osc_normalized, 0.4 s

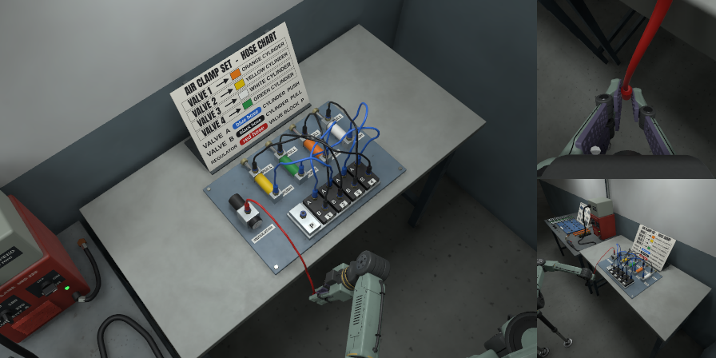R 569 330 768, 13 51 -85, 86 -49 -16, 13. Base. Camera 185 543 2236, 48 -12 -87, -32 -95 -5

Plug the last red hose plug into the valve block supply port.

[-0.042, -0.068, 0.563, -0.026, -0.085, -0.222, 1.00, 0.000, 0.000, 0.000]
